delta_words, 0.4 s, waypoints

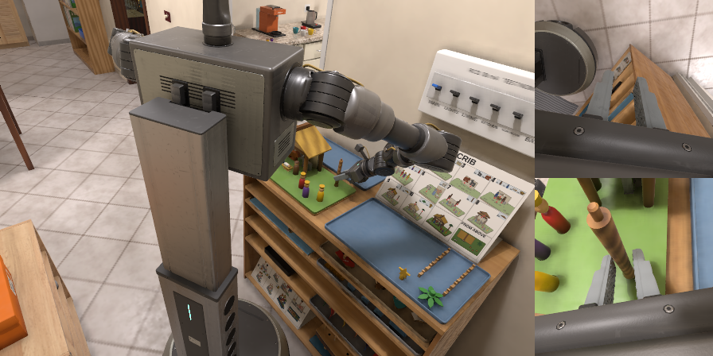R 320 790 1094, -61 64 47, 61 0 79, 22. L -284 728 1281, 0 100 0, 47 -1 88, 25. Base. Camera 862, 2 59 80, 100 -4 0

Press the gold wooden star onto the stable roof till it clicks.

R up 143 near 5 open 7 L right 0 B500500500
